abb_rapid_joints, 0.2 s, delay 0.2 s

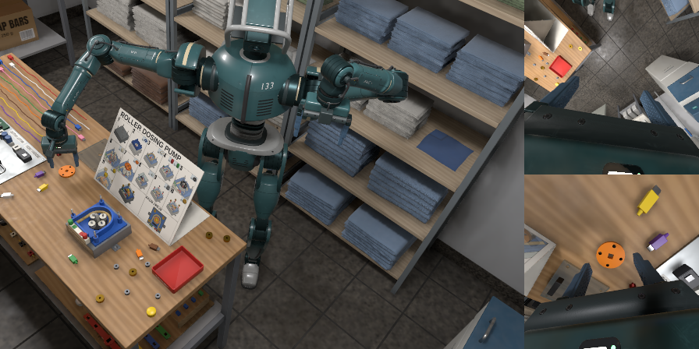R joints 96 101 -124 86 -90 62 -36, 259 -625 908, -1 -1 -100, 36 -93 1, 74. L joints 141 42 -103 85 128 -115 48, 397 232 1390, 0 0 -100, 0 100 0, 110. Torso joints 498. Base. Camera 1362 120 2206, -69 -1 -72, -15 98 12
T_ROB_R: MoveAbsJ [96.3,100.8,-124.4,85.9,-89.9,62.0,-35.6], vmax, fine, tool0;
T_ROB_R: g_MoveTo 74.2;
T_ROB_L: MoveAbsJ [141.4,41.5,-102.5,85.2,127.6,-114.7,47.9], vmax, fine, tool0;
T_ROB_L: g_MoveTo 110.0;
Set_torso [497.7];
Set_base [0.0,0.0,0.0];

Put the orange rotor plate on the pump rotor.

T_ROB_R: MoveAbsJ [87.3,96.2,-124.5,83.2,-85.3,53.3,-37.1], vmax, fine, tool0;
T_ROB_L: MoveAbsJ [141.4,41.6,-102.5,85.3,127.5,-114.7,47.9], vmax, fine, tool0;
